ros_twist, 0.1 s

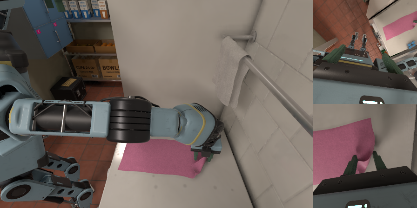R 527 -583 27, 4 -4 -100, 62 -78 6, 45. L 297 -50 561, 0 -1 -100, 1 -100 1, 110. Camera 141 -718 633, 51 57 -64, 74 -68 -1

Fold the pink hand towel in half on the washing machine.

right_twist: {linear: {x: -0.010, y: -0.077, z: 0.000}, angular: {x: -0.29, y: -0.23, z: -0.31}}
right_gripper: {position: 0.045}
left_twist: {linear: {x: 0.000, y: 0.000, z: 0.000}, angular: {x: 0.00, y: 0.00, z: 0.00}}
left_gripper: {position: 0.110}
